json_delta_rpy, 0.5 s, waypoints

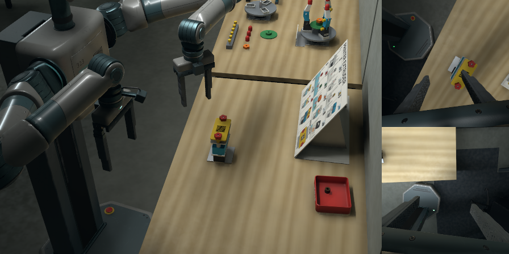R 396 -301 363, 0 0 -100, 0 -100 0, 128. L 435 133 250, 1 0 -100, 67 74 1, 80. Base. Camera 1057 -1227 1333, -34 70 -63, 92 40 -5

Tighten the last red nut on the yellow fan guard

{"right": {"position": {"x": 0.2, "y": 0.1, "z": 0.2}}, "left": {"position": {"x": -57.1, "y": -55.7, "z": 26.4}, "rotation": {"roll": -0.1, "pitch": 0.6, "yaw": 0.3}}, "base": {"forward": -0.1, "left": 0.1, "turn_left": 0.0}}
